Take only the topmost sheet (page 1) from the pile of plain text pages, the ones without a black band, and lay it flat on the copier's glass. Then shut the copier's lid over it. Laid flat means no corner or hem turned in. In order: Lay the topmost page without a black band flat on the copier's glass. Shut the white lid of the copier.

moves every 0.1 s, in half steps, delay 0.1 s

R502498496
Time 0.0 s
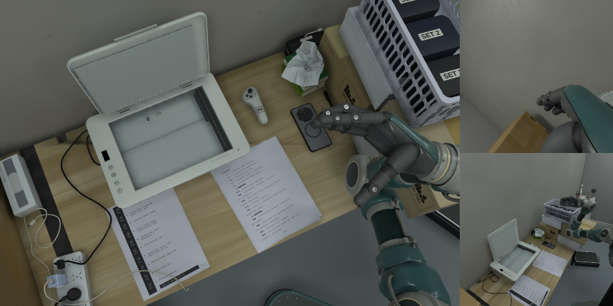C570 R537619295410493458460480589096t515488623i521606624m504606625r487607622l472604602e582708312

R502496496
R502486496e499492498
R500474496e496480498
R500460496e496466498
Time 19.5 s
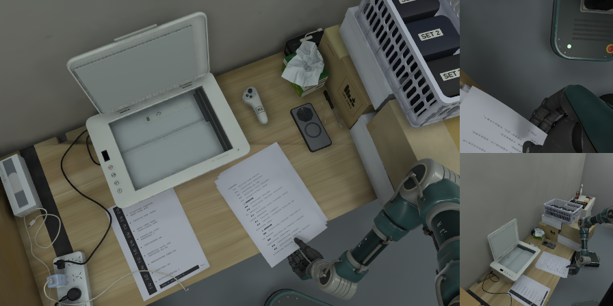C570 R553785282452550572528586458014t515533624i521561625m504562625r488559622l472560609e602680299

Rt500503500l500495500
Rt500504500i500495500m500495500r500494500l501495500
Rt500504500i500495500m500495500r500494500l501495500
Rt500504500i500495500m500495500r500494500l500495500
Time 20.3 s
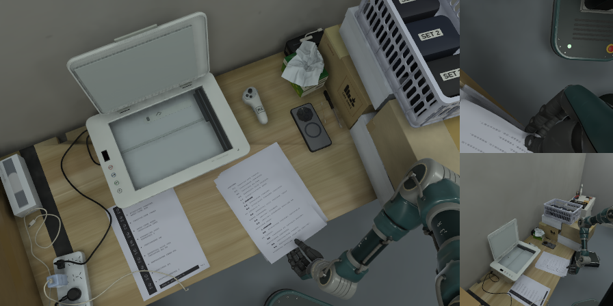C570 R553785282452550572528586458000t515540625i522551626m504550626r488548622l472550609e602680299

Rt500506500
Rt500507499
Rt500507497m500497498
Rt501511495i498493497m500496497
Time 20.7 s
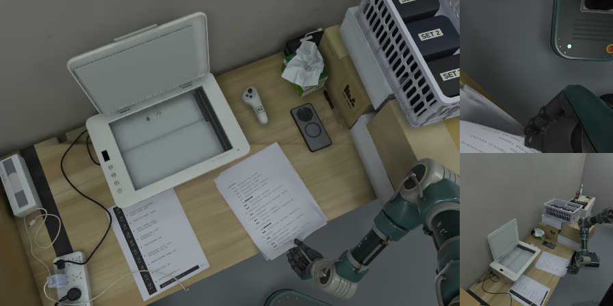C570 R553785282452550572528586458000t515541626i522551626m504549627r488547622l472549609e602680299

Rt501515494i498491497m501495497
hold
hold
hold
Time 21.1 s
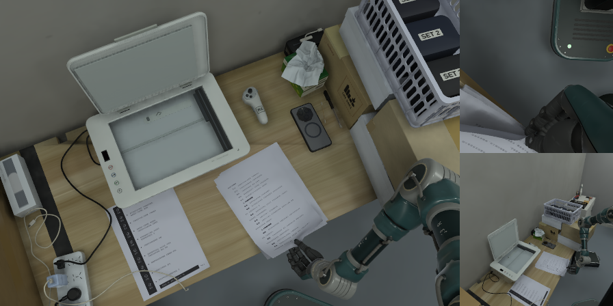C570 R553785282452550572528586458000t515541625i521550626m505548626r488547622l472549609e602680299

hold
R505498490
R511498484
R512498478
R511498481
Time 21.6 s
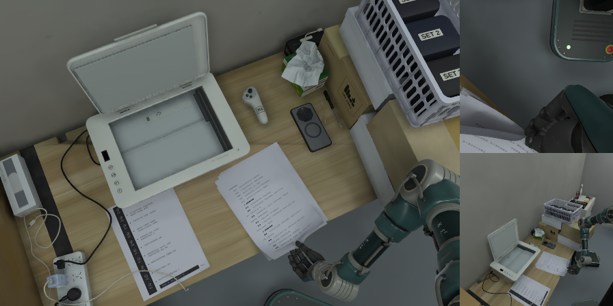C570 R555784280452550572528586458000t515541625i521550626m505548626r488547622l472549609e603681298

R507500486
hold
hold
hold
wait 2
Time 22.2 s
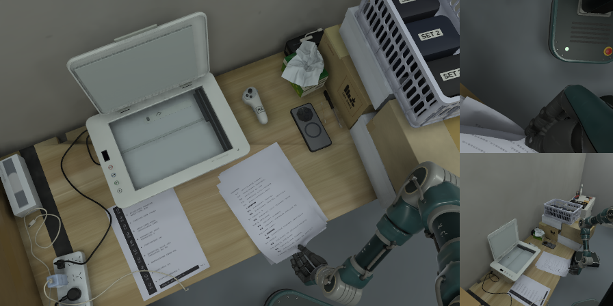C570 R556785278452550572528586458000t515541625i521550626m505548626r488547622l472549609e603682298

R500500500
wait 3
R496496505
R492492510
R488490515
R488490515
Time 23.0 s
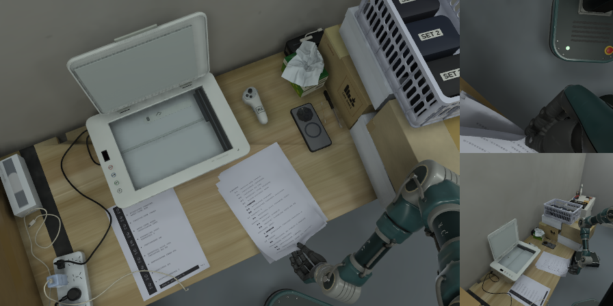C570 R555783280452550572528586458000t515541625i521550626m505548626r488547622l472549609e603680299

R490490514
R490490511t501514495
R494494506t501509497i500496499m500500499r500503500l499503500
Rt500500499i500507501m499507500r499510501l499508501
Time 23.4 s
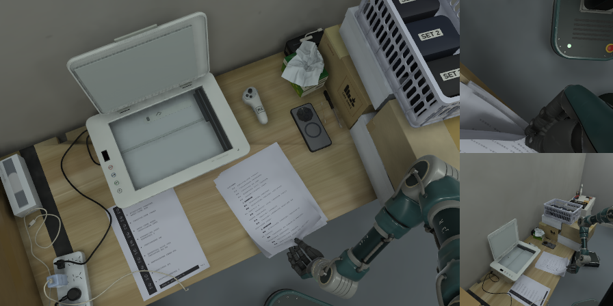C570 R553782283452550572528586458000t515541625i521550626m505548626r488548622l472550609e602679300

Rt500493500i500509500m500509499r500509500l500510500
Rt500492500i499509500m500511500r500510500l500510500
Rt500492500i500509500l501506499
Rt500497499i500504499l500504500
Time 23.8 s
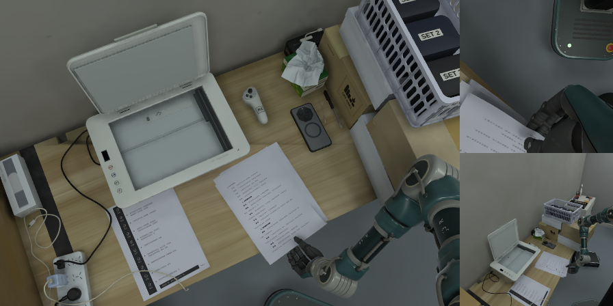C570 R553782283452550572528586458011t515534625i521559626m504559625r487560622l472561609e602679300

Rt500499500
Rl500501500
hold
hold
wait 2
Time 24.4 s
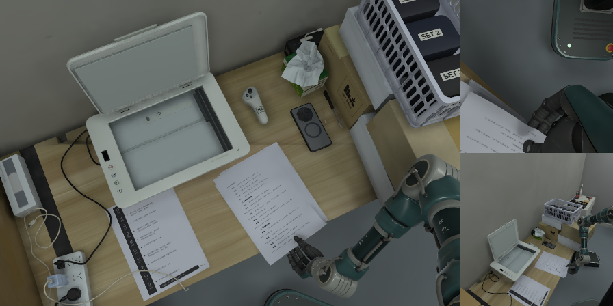C570 R553782283452550572528586458013t515533625i521560625m504561626r487561622l472563609e602679300

Rt500506500i500496501m500494500r500494499l500495500
hold
Rt500506500i500495500m500494500r500494500l500495500
Rt500506499i500493499m500494499r500495500l500495500
R501500494t500505500i500493500m500494500r500495500l500495500
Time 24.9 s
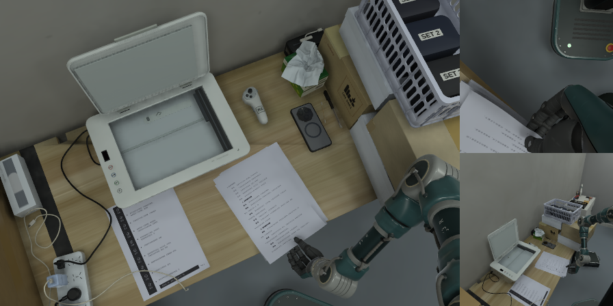C570 R553782283452550572528586458000t515540625i521555626m504554626r487554622l472557609e602679300

R507500488t500506500m500494500r500495500l501495500
R513500480t500506500i500494499m500495500r500495500l501495500
R516502478i500495499m500498499l500495500
R511502481t501508497i499494498m500496498l500497500
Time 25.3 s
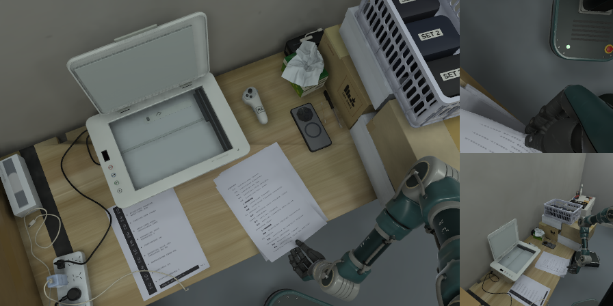C570 R555782280452550572528586458000t515541626i522552626m504550627r487548622l472550609e603680299

Rt501515495i499490496m500494497
R501500494t501518494i499489496m500493497
hold
hold
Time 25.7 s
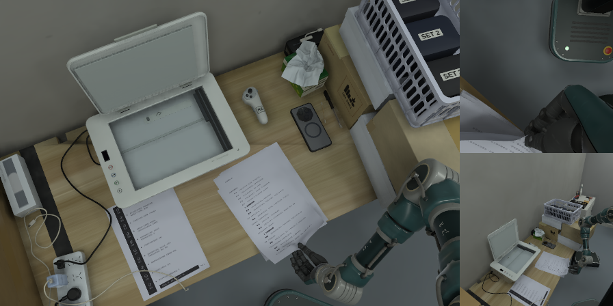C570 R556782278452550572528586458000t515541626i522550625m503547626r487547622l472549609e603680299

hold
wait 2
R500502500t501515495i498492497m501497498
R498510501502502499500t500506498i499499499m501503499r500505500l500504500e490506499
R497520499502506496500t500504499m501501500r500502500l500502500
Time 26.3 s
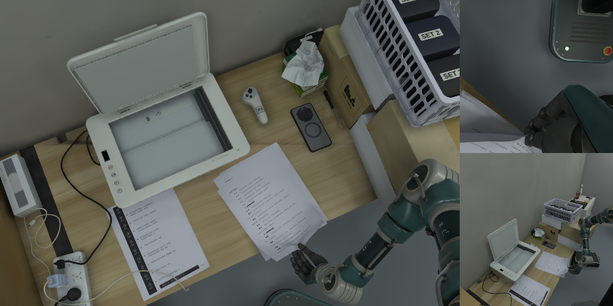C570 R556783279452550572528587458000t515542626i522550626m504548625r487548622l472550609e603681299

R494526499504510495500t500497499i500507501m500507500r500507500l500508500
R496526500506514491500t500501498i499503500m500503500r500502500l500503500
R496516500510522489500t501496497i499505498m500509499r500507500l500506500
R494506499510530486500t501490497i499516497m500511499r500511500l500510500
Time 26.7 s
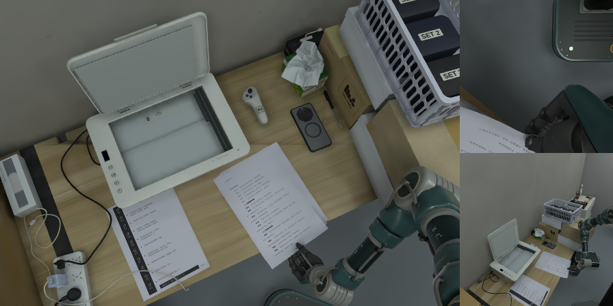C570 R555788279462549578529587459000t514539624i521552626m504554625r487553622l472556609e599686295

R493500497511534484500t501482497i499526496m500514500r500516500l499513500
R492500498511534484500t500483500i500522500m500513501r501511500l500512500
R492500498511536484500t500490502i501509502m500509501r500510500l501510500
R490500499511536484500t500497502i501499502m500505500l501507500
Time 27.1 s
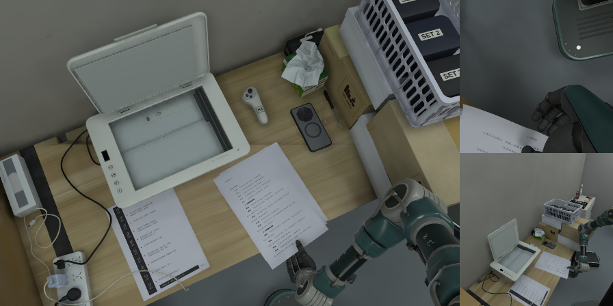C570 R555788280487546588528587459037t515521623i520576624m504570626r488569621l472571609e594692289

R490500499512536482500i501496501
R493500500511534484500
R494500499510528486500
R496500500506520491500
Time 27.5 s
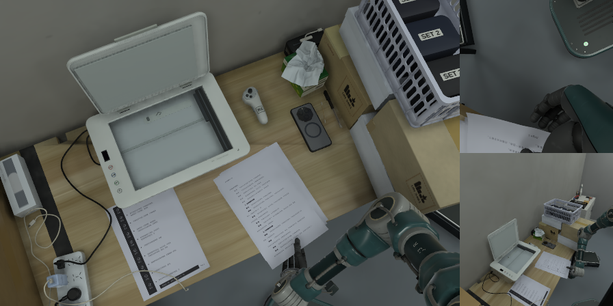C570 R554788280513539591529586459036t515521624i521572625m504572625r487573622l473574609e587697284

R497500499504512495500
R500498500
hold
hold
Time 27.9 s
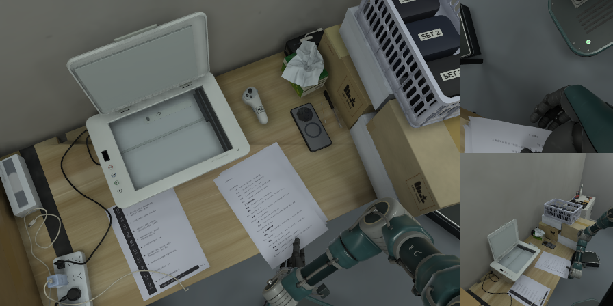C570 R554788281519537591528586459036t515521624i521572625m504572625r487573622l473575609e586698282

hold
R500500500498492504500
R501498502495486508500t500505500i500498500m500499500r500498500l500498500
R502498503493478512500t500502500m500498500
R502496506491472515500t500503500m500499500r500497500l500497500
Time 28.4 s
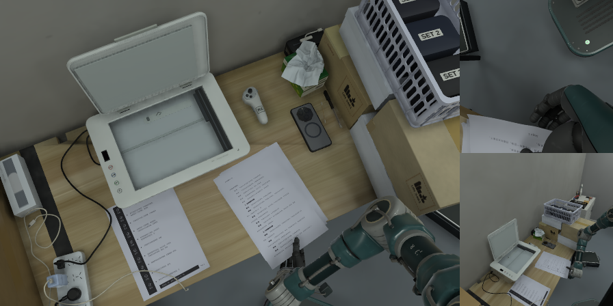C570 R554788281512540591528587459033t515523624i521571625m504572625r487572621l473574609e588696285

R503496508491470515500t500506499i500497500m500497500
R502492506490470514500t500503500i500496500m500496500r500497500l500497500
R499484503492478510500i500499500m500499500
R500474500i500499500m500498500
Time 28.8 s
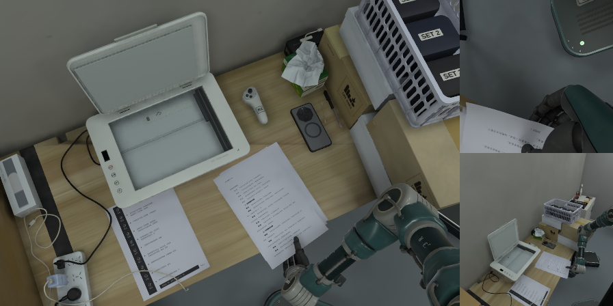C570 R553787282489546588528586458025t515528624i521568625m504568625r487569621l472571609e593691291

R499472498500500500500r500497500l500497500
R499476498502508496500t500505499i500497499r500495500l500495500
R496484498506520491500t500503500i500496500m500496500r500497500l500497500
R494492499510528486500i500499500m500499500r500497500l500497500
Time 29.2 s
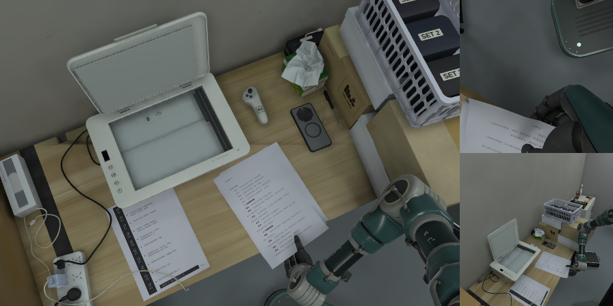C570 R553782283491546588528586458023t515529624i521566625m504567625r487564622l472566609e593690292

R492498498512532485500t500499501m500498500r500499500l500499500
R492498498512532485500t500503500i500496500m500495500r500497500l500497500
R496500498509526487500t500504500i500496500
R498502497506518491500t500505500m500495500r500496500l500496500
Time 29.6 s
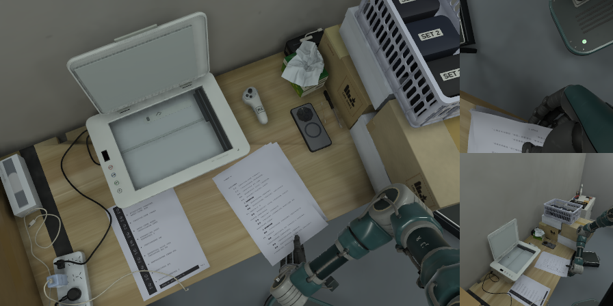C570 R552781283514539591528587458017t515531624i521563625m504563625r487562622l472564609e587695287

R502504496502510496500t500504500i500496500m500496500
Rt500501500i499500500m500499500r500496500l500496500
Rt500505498i500497499m500498499r500495500l500496500
Rt500499500i500499500m500499500r500499500l500499500
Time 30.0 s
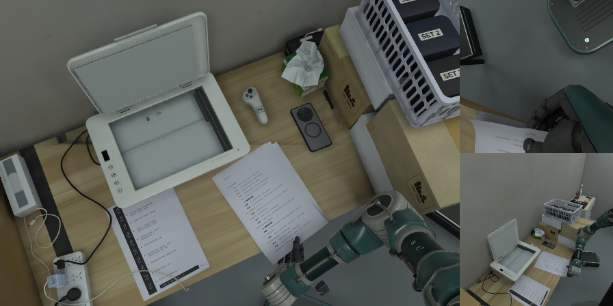C570 R552782282521538590527586458010t515535624i521560625m504559625r487558622l472560609e586696286

R501500497t500503499i500498500r500497500l500497500
Rt500498501i500501501m500499500l500497500
Rt500502501i500496501m500495500r500495500l500494500
R502500499t500502501i500496500r500495500l501494500
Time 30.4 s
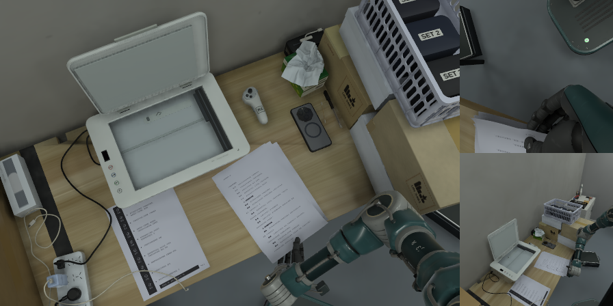C570 R552782282521538590527586458007t515536624i521559625m504557625r487554622l472556609e586696286

Rt500504500i500494499m500495500r500495500l501494500
Rt500505500i500493500m500495500r500495500
Rt499505500i500495500m500495500
Rt500505500i500495500m500495500
